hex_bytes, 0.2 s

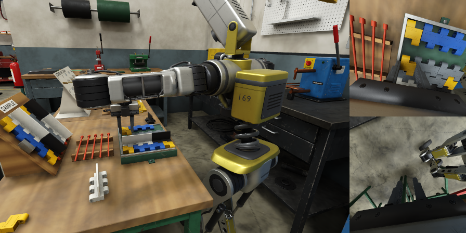R 252 259 1085, 0 100 0, 23 0 -97, 28. L -204 341 765, 0 100 1, 95 0 31, 38. Base. Camera 412, 1 34 94, 100 -2 0

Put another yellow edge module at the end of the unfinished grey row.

800800800800800800BF97FC80281D800800800BEC800800800
